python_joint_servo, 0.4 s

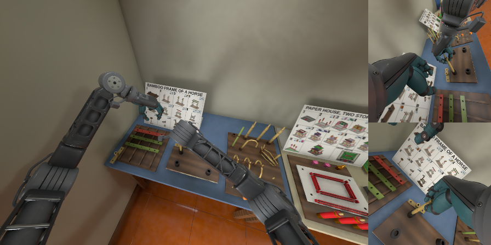R joints 55 6 -58 88 20 -91 53, 587 57 174, 1 0 -100, 100 8 1, 6, tips 15 34 125, 24 54 125, 7 56 126, -10 41 61. L joints 63 33 -36 78 80 -91 -37, 621 193 281, -1 0 -100, -35 94 0, 36, tips 15 -21 124, 24 -72 125, 6 -72 125, -10 -40 66. Torso joints 304. Base. Camera 237 7 715, 64 6 -76, 9 -100 0
right.servo_j([0.961, 0.105, -1.006, 1.544, 0.341, -1.582, 0.925])
right.gripper.move(0.006)
right.move_thumb(0.015, 0.034, 0.125)
right.move_index(0.024, 0.054, 0.125)
right.move_middle(0.007, 0.056, 0.126)
right.move_ring(-0.010, 0.041, 0.061)
left.servo_j([1.094, 0.569, -0.624, 1.366, 1.404, -1.587, -0.654])
left.gripper.move(0.036)
left.move_thumb(0.015, -0.021, 0.124)
left.move_index(0.024, -0.072, 0.125)
left.move_middle(0.006, -0.072, 0.125)
left.move_ring(-0.010, -0.040, 0.066)
torso.move(0.304)
base.move(0.000, 0.000, 0.000)

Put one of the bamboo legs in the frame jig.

right.servo_j([0.949, 0.107, -1.013, 1.541, 0.332, -1.568, 0.930])
right.gripper.move(0.000)
right.move_thumb(0.015, 0.039, 0.123)
right.move_middle(0.006, 0.052, 0.125)
right.move_ring(-0.010, 0.041, 0.060)
left.move_thumb(0.015, -0.022, 0.124)
